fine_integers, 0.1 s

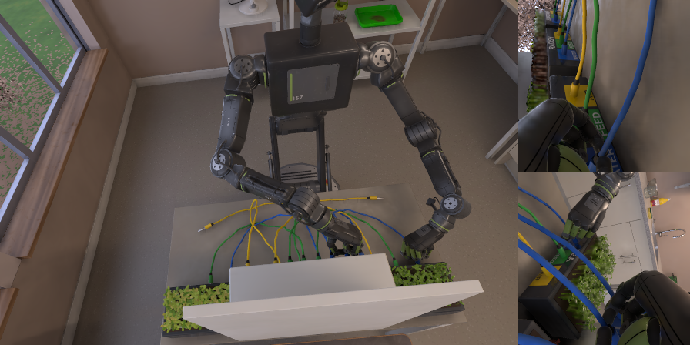R 612 17 206, 57 3 -82, 0 100 3, 0, tips 18 40 104, 19 56 106, 6 45 63, -10 43 56, -22 42 51. L 601 277 29, 63 -1 -77, 2 100 0, 0, tips 19 -38 103, 19 -53 105, 7 -45 63, -10 -43 56, -22 -42 50. Base. Camera 848 -169 1035, -56 -4 -83, 7 99 -10
61213,1749,20602,120,25391,423,0,1839,4030,10409,1932,5623,10604,635,4526,6255,-993,4264,5596,-2180,4181,5111,60132,27711,2887,204,24535,-25,0,1860,-3755,10337,1935,-5303,10547,684,-4481,6285,-1015,-4285,5566,-2195,-4180,5041,0,0,0

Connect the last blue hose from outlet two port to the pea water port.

62455,1383,20914,233,25287,452,26,2112,6097,8958,2326,3557,9236,637,4498,6313,-1016,4272,5581,-2115,4101,5169,61261,27753,3292,124,24438,-16,12,2061,-5855,9137,2419,-3211,9096,683,-4452,6346,-1025,-4291,5561,-2141,-4148,5060,-3,-5,-1
